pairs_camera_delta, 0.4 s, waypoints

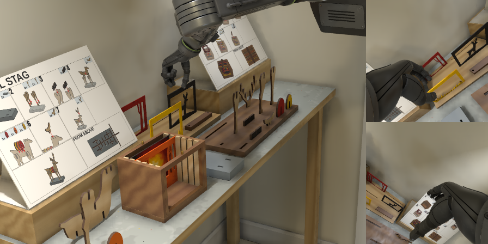R 121 -466 1774, 5 92 38, -82 -17 54, 81, tips 13 -10 103, 18 89 104, 3 89 105, -11 90 102, -24 88 86. L -15 -111 1710, 5 92 38, 85 16 -50, 26, tips 12 -20 104, 20 -59 105, 5 -59 105, -9 -34 56, -18 -33 50. Base. Camera 763, -5 -92 -38

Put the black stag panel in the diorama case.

R: position x=+1 y=+0 z=+1 rotation rx=-0.1 ry=+0.0 rz=+0.0 | L: position x=+13 y=-48 z=+174 rotation rx=+0.2 ry=+0.0 rz=+0.1 thumb thumb_x=+0 thumb_y=+0 thumb_z=+0 index index_x=+0 index_y=+0 index_z=+0 middle middle_x=+0 middle_y=+1 middle_z=+0 ring ring_x=+0 ring_y=+0 ring_z=-1 little little_x=+0 little_y=+0 little_z=+0 | base forward=+0 left=+0 turn_left=+0.0
